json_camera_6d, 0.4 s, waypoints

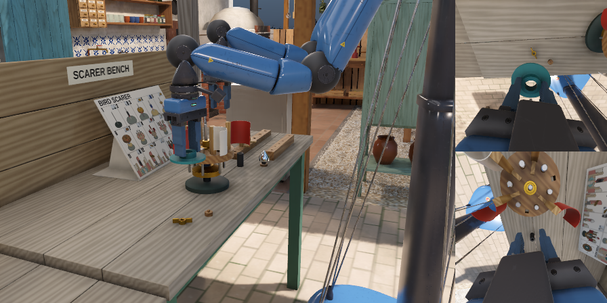R -23 -151 1319, 1 96 27, -94 -8 34, 34. L -95 -7 976, 2 96 28, 60 -23 77, 40. Base. Camera 464, -2 -96 -27
{"right": {"position": [-0.023, -0.151, 1.319], "rotation": [-0.347, 0.256, -0.902, -0.938, -0.079, 0.338], "gripper": 0.034}, "left": {"position": [-0.095, -0.007, 0.976], "rotation": [-0.799, -0.153, 0.581, 0.601, -0.230, 0.766], "gripper": 0.040}, "base": [0.000, 0.000, 0.000]}

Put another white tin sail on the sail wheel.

{"right": {"position": [0.008, -0.157, 1.417], "rotation": [-0.707, 0.206, -0.676, -0.707, -0.180, 0.684], "gripper": 0.034}, "left": {"position": [-0.095, -0.007, 0.976], "rotation": [-0.799, -0.153, 0.581, 0.601, -0.229, 0.766], "gripper": 0.029}, "base": [0.000, 0.000, 0.000]}
